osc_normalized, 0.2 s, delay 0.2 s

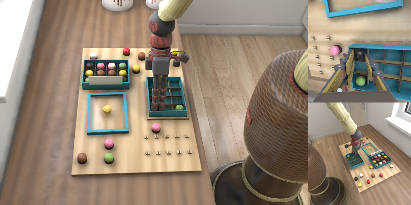R 526 -13 840, -4 30 -95, 11 -95 -31, 27. Base. Camera 572 798 1722, -3 -68 -74, -100 -4 7

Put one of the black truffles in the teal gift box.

[0.000, 0.000, 0.000, 0.000, 0.000, 0.000, 0.37, 0.000, 0.000, 0.000]
